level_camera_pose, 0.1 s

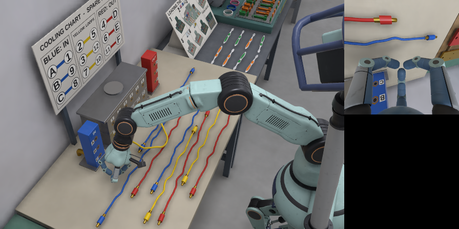R -223 1066 716, -28 94 -20, -76 -34 -55, 10, tips 0 -13 130, 11 7 129, -12 7 129. Base. Camera 2014, -1 72 69, 100 1 0
R444766429472594480424466445010t500500500i500500500m500500500 B500500500

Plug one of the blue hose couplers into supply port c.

R442767418478594474440466428019t500495503i504503504m496502503
